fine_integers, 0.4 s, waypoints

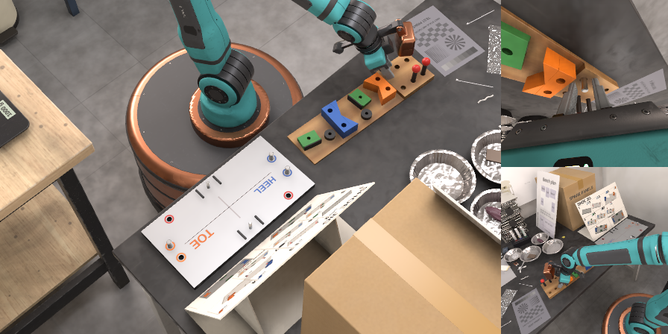R 515 110 37, 39 27 -88, -56 83 0, 28. Camera 861 -1051 1528, -29 42 -86, 85 52 -4
51532,11007,3717,-7752,25455,2003,2846

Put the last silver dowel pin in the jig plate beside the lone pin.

51608,11014,3716,-7757,25459,2001,46
